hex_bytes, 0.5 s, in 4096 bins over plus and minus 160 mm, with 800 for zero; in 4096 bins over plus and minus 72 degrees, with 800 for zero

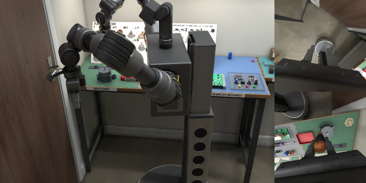R -216 740 1739, 0 100 0, -100 0 9, 31. L -270 660 1038, 0 100 0, -13 0 99, 39. Base. Camera 962, -2 51 86, 100 4 0

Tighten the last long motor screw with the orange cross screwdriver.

8007F38017F9805E51CD9800800800800800800A4F800800800
